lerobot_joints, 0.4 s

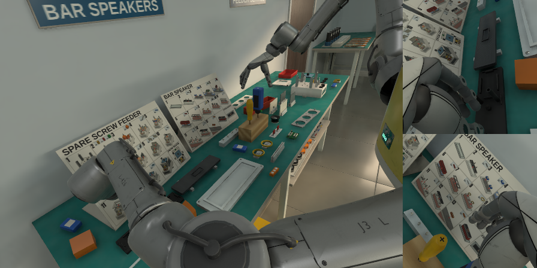R joints -1 146 -34 131 46 -1 87, 481 -473 254, 0 0 -100, 100 0 0, 104, tips 9 -10 133, 25 112 135, 7 113 135, -11 113 131. L joints 71 42 -63 67 109 -65 -52, 750 150 77, -1 0 -100, -11 99 0, 17, tips 16 -34 135, 26 -67 135, 7 -67 135, -11 -43 71. Torso joints 624. Base. Camera 399 510 565, 32 -81 -49, -95 -30 -11
{"right_j1.pos": -1.1, "right_j2.pos": 146.4, "right_j3.pos": -34.4, "right_j4.pos": 131.5, "right_j5.pos": 45.9, "right_j6.pos": -0.5, "right_j7.pos": 87.4, "right_grip.pos": 100, "right_thumb_x.pos": 8.8, "right_thumb_y.pos": -9.9, "right_thumb_z.pos": 133.1, "right_index_x.pos": 24.9, "right_index_y.pos": 112.2, "right_index_z.pos": 134.9, "right_middle_x.pos": 6.5, "right_middle_y.pos": 112.7, "right_middle_z.pos": 135.4, "right_ring_x.pos": -11.4, "right_ring_y.pos": 113.1, "right_ring_z.pos": 131.4, "left_j1.pos": 71.4, "left_j2.pos": 41.7, "left_j3.pos": -62.5, "left_j4.pos": 67.1, "left_j5.pos": 109.0, "left_j6.pos": -65.4, "left_j7.pos": -52.3, "left_grip.pos": 16, "left_thumb_x.pos": 15.8, "left_thumb_y.pos": -34.2, "left_thumb_z.pos": 134.7, "left_index_x.pos": 25.9, "left_index_y.pos": -67.2, "left_index_z.pos": 135.4, "left_middle_x.pos": 6.6, "left_middle_y.pos": -67.2, "left_middle_z.pos": 135.4, "left_ring_x.pos": -10.8, "left_ring_y.pos": -43.5, "left_ring_z.pos": 71.2, "t1.pos": 624.4, "forward.pos": 0.0, "left.pos": 0.0, "turn_left.pos": 0.0}

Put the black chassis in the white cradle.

{"right_j1.pos": -1.1, "right_j2.pos": 146.4, "right_j3.pos": -34.4, "right_j4.pos": 131.5, "right_j5.pos": 45.9, "right_j6.pos": -0.5, "right_j7.pos": 87.4, "right_grip.pos": 100, "right_thumb_x.pos": 8.8, "right_thumb_y.pos": -9.9, "right_thumb_z.pos": 133.1, "right_index_x.pos": 24.9, "right_index_y.pos": 112.2, "right_index_z.pos": 134.9, "right_middle_x.pos": 6.5, "right_middle_y.pos": 112.7, "right_middle_z.pos": 135.4, "right_ring_x.pos": -11.4, "right_ring_y.pos": 113.0, "right_ring_z.pos": 131.4, "left_j1.pos": 71.6, "left_j2.pos": 40.8, "left_j3.pos": -62.8, "left_j4.pos": 68.3, "left_j5.pos": 108.0, "left_j6.pos": -64.5, "left_j7.pos": -50.4, "left_grip.pos": 39, "left_thumb_x.pos": 13.3, "left_thumb_y.pos": -20.7, "left_thumb_z.pos": 133.7, "left_index_x.pos": 25.9, "left_index_y.pos": -80.4, "left_index_z.pos": 135.4, "left_middle_x.pos": 6.6, "left_middle_y.pos": -80.5, "left_middle_z.pos": 135.4, "left_ring_x.pos": -10.8, "left_ring_y.pos": -43.6, "left_ring_z.pos": 71.5, "t1.pos": 624.4, "forward.pos": 0.0, "left.pos": 0.0, "turn_left.pos": 0.0}
